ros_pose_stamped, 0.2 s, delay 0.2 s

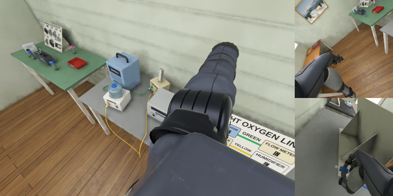R -30 -652 88, -7 -22 -97, -93 36 -2, 3, tips 17 34 106, 18 58 107, 6 45 63, -10 43 56, -22 41 51. L 429 218 538, 0 0 -100, -100 0 0, 96, tips 15 12 123, 21 -106 124, 4 -106 125, -13 -107 122, -28 -104 102. Base. Head -58 50. Camera 90 -66 812, 34 -55 -77, -85 -53 0
right_pose: {position: {x: -0.0303, y: -0.6520, z: 0.0881}, orientation: {x: 0.561, y: -0.819, z: 0.074, w: 0.091}}
right_gripper: {position: 0.0025}
right_thumb: {thumb_x: 0.0174, thumb_y: 0.0341, thumb_z: 0.1057}
right_index: {index_x: 0.0183, index_y: 0.0581, index_z: 0.1075}
right_middle: {middle_x: 0.0064, middle_y: 0.0453, middle_z: 0.0628}
right_ring: {ring_x: -0.0105, ring_y: 0.0432, ring_z: 0.0557}
right_little: {little_x: -0.0218, little_y: 0.0414, little_z: 0.0509}
left_pose: {position: {x: 0.4293, y: 0.2179, z: 0.5384}, orientation: {x: -0.707, y: 0.707, z: 0.000, w: 0.000}}
left_gripper: {position: 0.0960}
left_thumb: {thumb_x: 0.0151, thumb_y: 0.0120, thumb_z: 0.1231}
left_index: {index_x: 0.0211, index_y: -0.1057, index_z: 0.1242}
left_middle: {middle_x: 0.0040, middle_y: -0.1062, middle_z: 0.1253}
left_ring: {ring_x: -0.0125, ring_y: -0.1069, ring_z: 0.1216}
left_little: {little_x: -0.0281, little_y: -0.1044, little_z: 0.1022}
base: {forward: 0.0000, left: 0.0000, turn_left: 0.000}
head: {pan: -1.011, tilt: 0.872}

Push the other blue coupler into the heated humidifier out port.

right_pose: {position: {x: 0.0224, y: -0.6315, z: 0.0894}, orientation: {x: 0.592, y: -0.793, z: 0.136, w: 0.054}}
right_gripper: {position: 0.0000}
right_thumb: {thumb_x: 0.0185, thumb_y: 0.0442, thumb_z: 0.1015}
right_index: {index_x: 0.0203, index_y: 0.0472, index_z: 0.1015}
right_middle: {middle_x: 0.0064, middle_y: 0.0445, middle_z: 0.0635}
right_ring: {ring_x: -0.0107, ring_y: 0.0436, ring_z: 0.0554}
right_little: {little_x: -0.0211, little_y: 0.0406, little_z: 0.0515}
left_pose: {position: {x: 0.4299, y: 0.2181, z: 0.5383}, orientation: {x: -0.707, y: 0.707, z: 0.000, w: 0.000}}
head: {pan: -1.008, tilt: 0.871}
